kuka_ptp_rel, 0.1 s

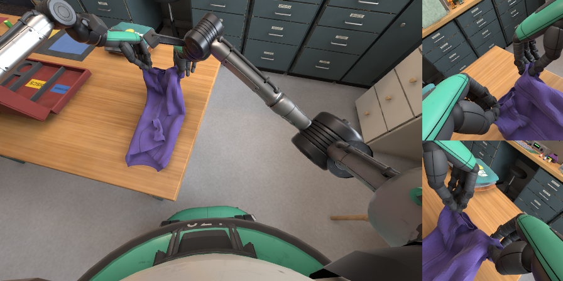R joints 54 11 -49 91 24 -74 45, 578 64 107, 3 24 -97, 98 20 7, 0, tips 17 55 118, 21 64 127, 4 50 123, -13 50 122, -28 52 109. L joints 67 47 -56 83 87 -59 -8, 603 174 117, -10 -23 -97, -81 58 -5, 0, tips 17 -50 121, 20 -57 126, 4 -49 124, -12 -47 122, -28 -49 109. Torso joints 228. Base. Head -4 54. Camera 132 -5 479, 46 -4 -88, -7 -100 1

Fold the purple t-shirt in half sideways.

R: PTP_REL {A1 0.31, A2 0.42, A3 -0.35, A4 1.53, A5 0.20, A6 -1.08, A7 0.90}
R: GRIP(0.4)
L: PTP_REL {A1 -0.10, A2 1.38, A3 0.32, A4 2.06, A5 0.17, A6 -0.27, A7 1.00}
SET_torso({t1 -1.0})
